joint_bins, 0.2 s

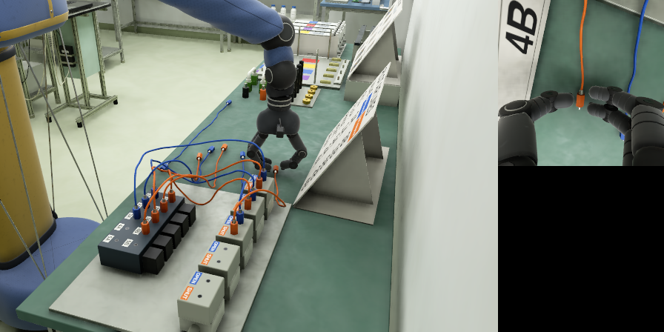R joints 89 15 -124 54 -60 18 -57, 984 -186 18, 0 0 -100, -98 -20 0, 22, tips 0 -23 158, 15 22 160, -15 21 160. Torso joints 843. Camera 1176 -1233 622, -22 84 -49, 97 26 2

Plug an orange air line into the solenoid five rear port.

125 127 128 124 129 129 127 37 128 128 128 128 128 128 128 128 128 128
